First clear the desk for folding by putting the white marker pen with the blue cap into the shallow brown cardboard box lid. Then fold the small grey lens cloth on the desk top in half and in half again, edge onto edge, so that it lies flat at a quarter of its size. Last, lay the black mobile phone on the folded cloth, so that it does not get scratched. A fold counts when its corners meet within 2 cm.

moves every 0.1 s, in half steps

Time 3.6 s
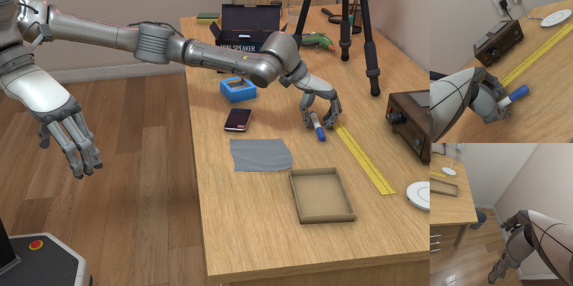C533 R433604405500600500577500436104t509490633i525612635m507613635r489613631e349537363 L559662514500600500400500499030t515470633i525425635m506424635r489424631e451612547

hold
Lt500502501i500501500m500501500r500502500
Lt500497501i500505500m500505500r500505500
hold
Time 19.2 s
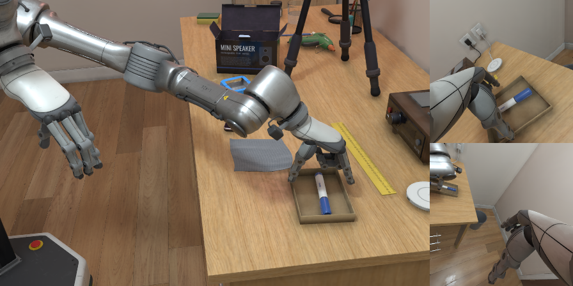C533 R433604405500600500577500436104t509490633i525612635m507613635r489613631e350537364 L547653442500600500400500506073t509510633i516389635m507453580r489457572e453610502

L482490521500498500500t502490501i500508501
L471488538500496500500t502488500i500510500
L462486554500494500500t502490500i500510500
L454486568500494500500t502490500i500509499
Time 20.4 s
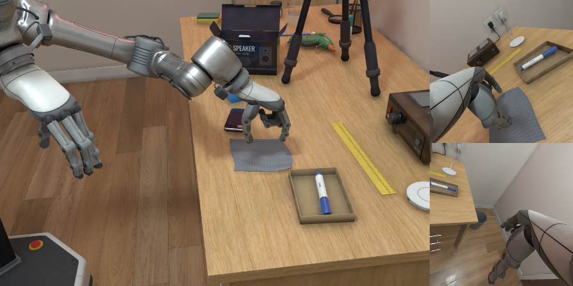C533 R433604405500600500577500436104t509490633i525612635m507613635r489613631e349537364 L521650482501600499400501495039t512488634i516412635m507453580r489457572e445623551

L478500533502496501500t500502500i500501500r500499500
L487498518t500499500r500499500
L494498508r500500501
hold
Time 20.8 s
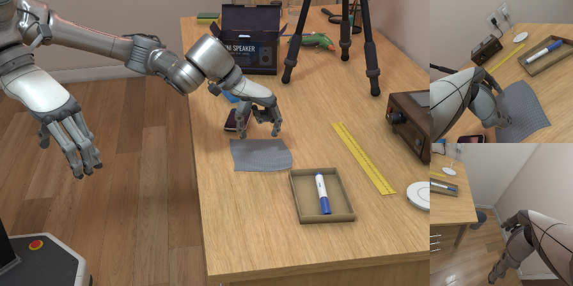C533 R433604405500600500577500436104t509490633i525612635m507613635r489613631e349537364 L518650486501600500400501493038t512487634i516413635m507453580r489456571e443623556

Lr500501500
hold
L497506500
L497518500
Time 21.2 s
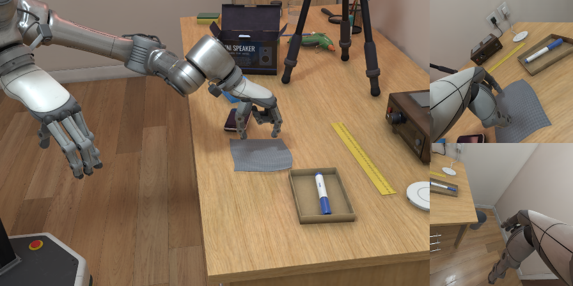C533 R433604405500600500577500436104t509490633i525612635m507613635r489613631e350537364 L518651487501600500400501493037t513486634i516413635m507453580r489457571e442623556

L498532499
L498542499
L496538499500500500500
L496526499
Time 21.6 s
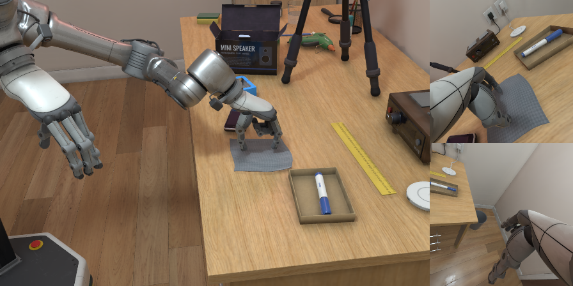C533 R433604405500600500577500436104t509490633i525612635m507613635r489613631e349537364 L518660486500600500400500493037t513486634i516413635m507453580r489457571e440627555

L497514500
hold
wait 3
L497498500
L497500500
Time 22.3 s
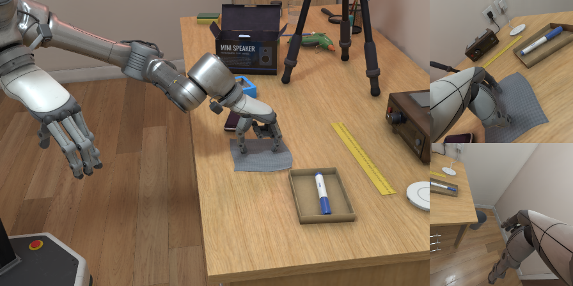C533 R433604405500600500577500436104t509490633i525612635m507613635r489613631e349537364 L518661486500600500400500493037t513486634i516413635m507453580r489457571e440628555

hold
Li500501500
L498498499t500498500i500504500
L498500499t500502500i500501500
Lt500498500i500501500
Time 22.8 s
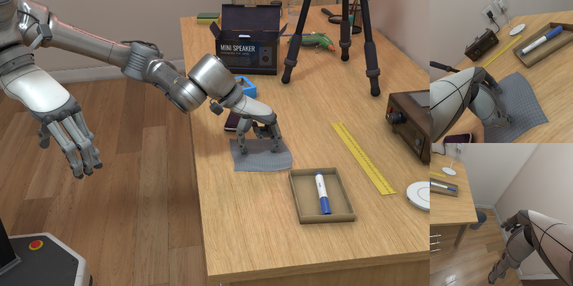C533 R433604405500600500577500436104t509490633i525612635m507613635r489613631e349537364 L518662486500600500400500493035t513485634i516415635m507453580r489457571e440628555

Lt500498500i500504500
Lt500492499i501509499m500500498r500499498
Lt501487499i502515498m500500496r500500497
L497500500t500488499i501512498r500500497
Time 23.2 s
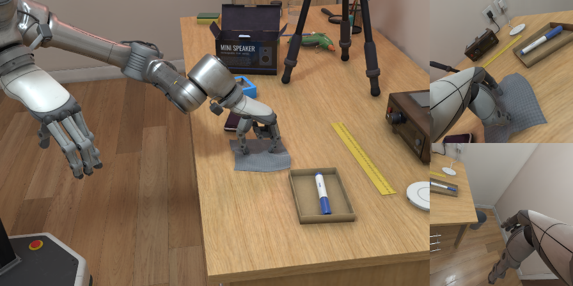C533 R433604405500600500577500436104t509490633i525612635m507613635r489613631e349537364 L518662486500600500400500493024t514479633i517424635m507453578r489456570e440628555

Lt500493499i500506499r500500498
Lt499500500i499497501m500500501r500499500
Lt499506501i499490502m500500502r500500502
Lt498509501i499488501r500500503
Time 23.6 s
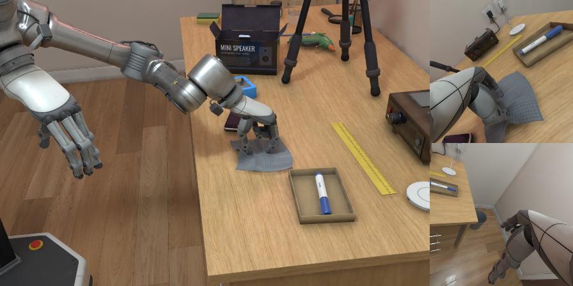C533 R433604405500600500577500436104t509490633i525612635m507613635r489613631e350537364 L518662486500600500400500493018t515474633i517426635m507453577r489456569e440628555

Lt498508501i499490501m500500502
Lt499506500i500492500m500500503
Lt499505501
L497500500i500495500
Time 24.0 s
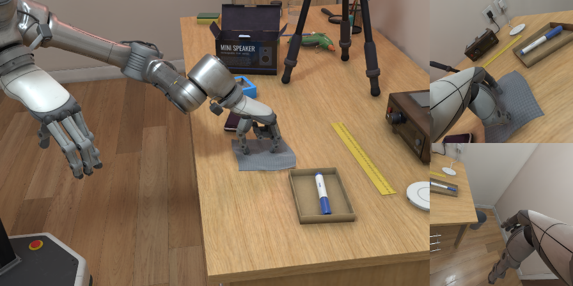C533 R433604405500600500577500436104t509490633i525612635m507613635r489613631e350537364 L518662486501600500400501493030t513481634i517416635m507454580r489456571e440628555

Lt500500501i500498500
Lt500492499i500507500m500500499
Lt501486498i501513499m500500497r500500497
Lt501484497i501515498m500500496
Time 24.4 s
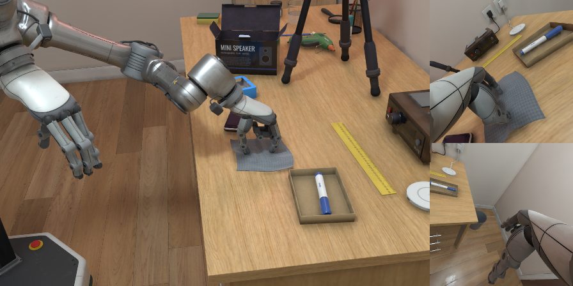C533 R433604405500600500577500436104t509490633i525612635m507613635r489613631e350537364 L518662486500600500400500493023t514476634i517420635m507453579r489456570e440628555

Lt501487498i501512498r500500497
L497500500t500494499i500506499m500500497r500500497
L497500500t499499501i499500501m500500497r500500497
L497502500t499502501m500500497r500500497
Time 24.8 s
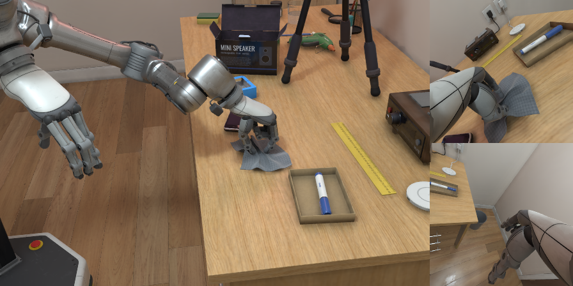C533 R433604405500600500577500436104t509490633i525612635m507613635r489613631e350537364 L518662486500600500400500493006t516465632i517431633m507453575r489456566e439628555

Lt499503501i499497501m500500497r500499497
Lt499502501i500498501m500499498r500499499
Lt499502501
Lt499505501i500496501m500500502r500500503
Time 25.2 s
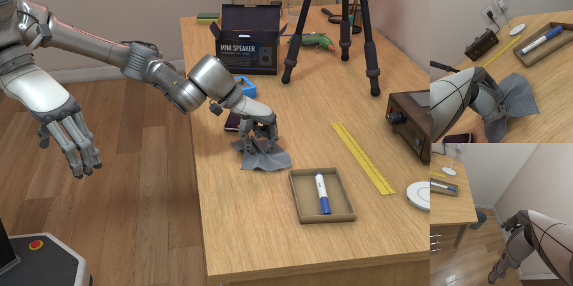C533 R433604405500600500577500436104t509490633i525612635m507613635r489613631e350537364 L518662486501600500400501493008t516465633i517430634m507453572r489455564e439629555

Lt498509501i499494501m499500506r500501506
Lt498511501i499492501m499500505r500501506
Lt498510501i499493501m500499504r500501505
Lt498509501i499494501m500500502
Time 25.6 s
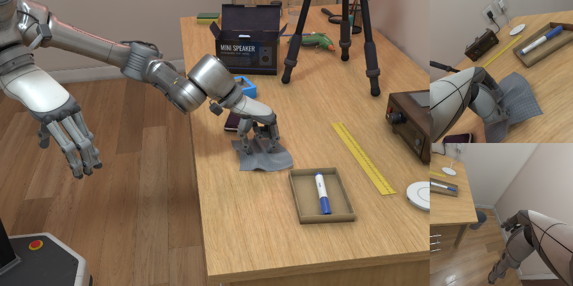C533 R433604405500600500577500436104t509490633i525612635m507613635r489613631e350537364 L518662486501600500400501493019t515474634i516424635m507453578r489457571e439628555

L497504500t499507501m500500502
Lt499506501i500496501m500500502
L497504500t500499500i500499500
Lt501493499i501506499r500500499
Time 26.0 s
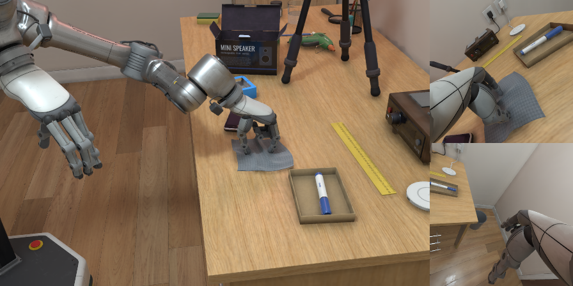C533 R433604405500600500577500436104t509490633i525612635m507613635r489613631e350537364 L518662486501600500400501493024t514477634i516421636m507453580r489457572e440628555

L497502500t501488498i501511498m500500497r500500497
Lt501484497i501515497
L497502500t501489498i501510498m500500496r500500497
Lt499496500i500503500m500500497r500500497
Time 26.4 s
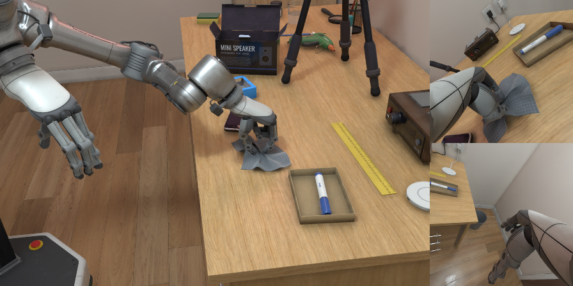C533 R433604405500600500577500436104t509490633i525612635m507613635r489613631e350537364 L518662486500600500400500493002t517462632i518436633m507453576r489457568e439629555

Lt499502501i500498501m500500497r500500497
Lt499503501i499497501m500500497r500500497
L498500499t499503501i499497501m500500497r500499497
Lt499503501i499497501m500500499r500499499
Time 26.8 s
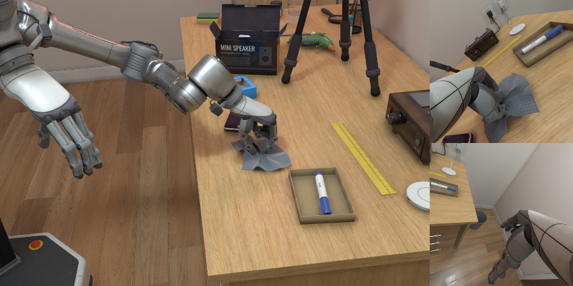C533 R433604405500600500577500436104t509490633i525612635m507613635r489613631e350537364 L518662486501600500400501493005t516464633i517434634m507453572r489456564e440629555

Lt499503501i499497501m500500501r500499501
Lm500500503r500500502
Lt499503501m500500503r500500503
Li500497501
Lt499507501i500494501m500500502r500500503
L497500500t498511501i500490501m500500502r500501503
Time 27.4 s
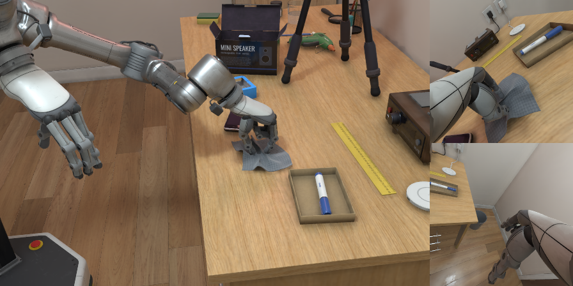C533 R433604405500600500577500436104t509490633i525612635m507613635r489613631e350537364 L518662486501600500400501493010t516468634i517430635m507453576r489456568e440628555

Lt498513501i499489501m500500502r500501504
Lt498511500i499490500m499500502
L497502500t499508500i500493500m499500502
Lt499506500i500495500m500500502
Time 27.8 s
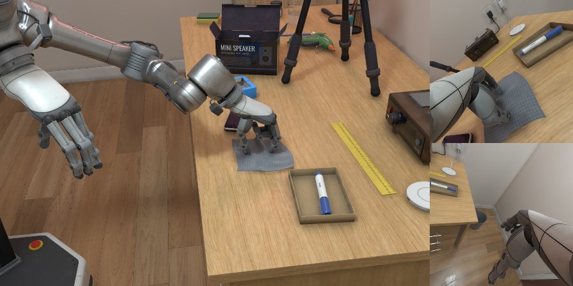C533 R433604405500600500577500436104t509490633i525612635m507613635r489613631e350537364 L518662486501600500400501493026t514479634i516419635m507453578r489457572e440628555

L497502500m500500502
Lt499506500i500495500
Lt499508500i500493500
L497500500t499508500i500493500
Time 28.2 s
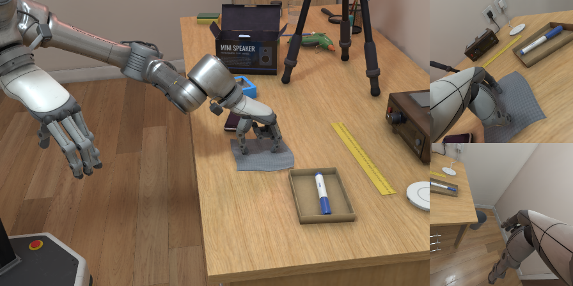C533 R433604405500600500577500436104t509490633i525612635m507613635r489613631e350537364 L518662486501600500400500493034t513484634i516414635m507453580r489457572e440628555

hold
Lt499508500i500493500
Lt499509500i500492500
L497498500t499509500i500492500
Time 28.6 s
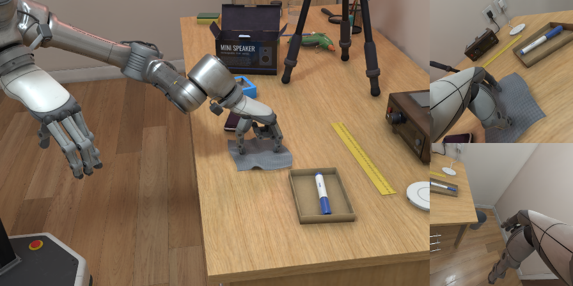C533 R433604405500600500577500436104t509490633i525612635m507613635r489613631e350537364 L518662486500600500400500493045t512491634i516407635m507453580r489457572e440628555

hold
Lt499508499i500494500
hold
Lt499508499i500493499
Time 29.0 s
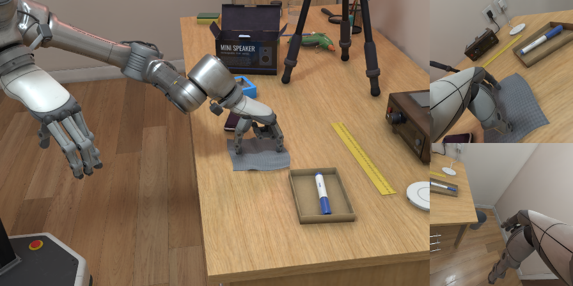C533 R433604405500600500577500436104t509490633i525612635m507613635r489613631e350537364 L518662486500600500400500493056t511499633i516400635m507453580r489457572e440628555

Lt500500501i500496499
Lt500495501i500503500
Lt501488501i500512501m500500498r500500498
Lt500499500i500504501m500500501r500500499
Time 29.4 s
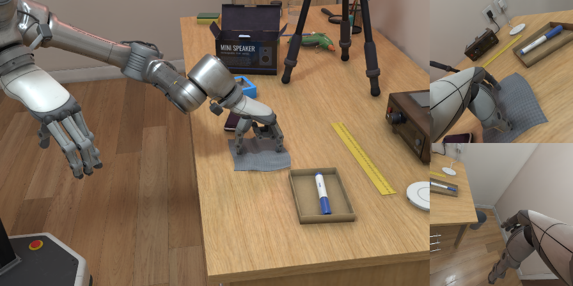C533 R433604405500600500577500436104t509490633i525612635m507613635r489613631e349537364 L518662486500600500400500493049t511494634i516405635m507453579r489457571e440628555

Lt500499500m500500501
Lt500496500i500505500m500500501
Lt500491500i500511500m500500497r500499497
Lt500493500i500509500r500500497
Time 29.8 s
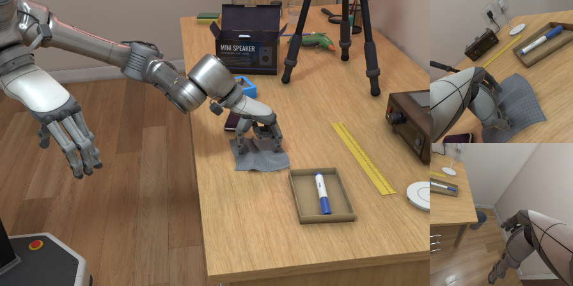C533 R433604405500600500577500436104t509490633i525612635m507613635r489613631e349537364 L518662486500600500400500493042t512490634i516411636m507453579r489456569e440628555

Lt500495500i500505500m500500496r500500497
Lt500496500i500504500m500500497r500500497
L497490500t500493500i500507500m500500497r500499498
L498474503t500488499i501512499m500500497r500499498
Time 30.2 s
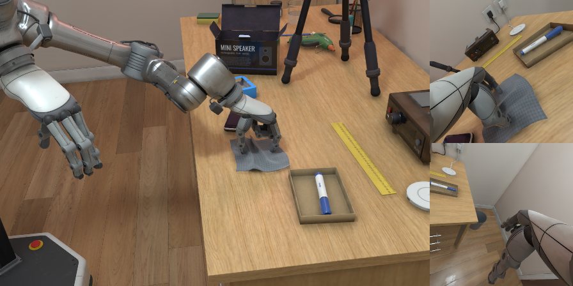C533 R433604405500600500577500436104t509490633i525612635m507613635r489613631e350537364 L518661487500600500400500493033t513484634i516417636m507453575r489456566e440628555

L496468512500496500500t501486498i502514498m500500497r500499497
L493480530500488500500t501486498i502513498m500500497
L492498534500486500500t499505501i499496501m500500507r500501507
Lt499506501
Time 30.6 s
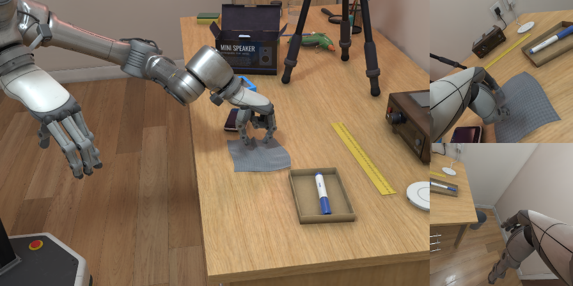C533 R433604405500600500577500436104t509490633i525612635m507613635r489613631e349537364 L517658492500600500401500486020t514475634i517426635m507454576r489456567e439627558

Lt499506501r500501506
Lr500500502
L497500500
L497504500
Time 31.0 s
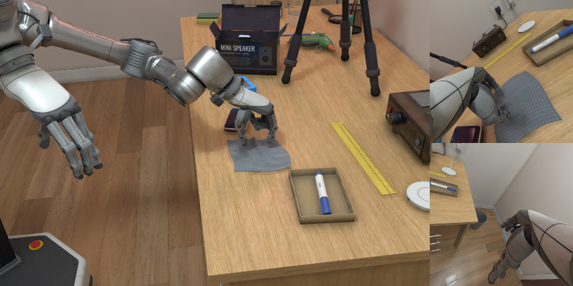C533 R433604405500600500577500436104t509490633i525612635m507613635r489613631e349537364 L517658492500600500401500486025t514478634i516420636m507453580r489457571e439628558

L497506500
L497506500
L497504500
L497502500
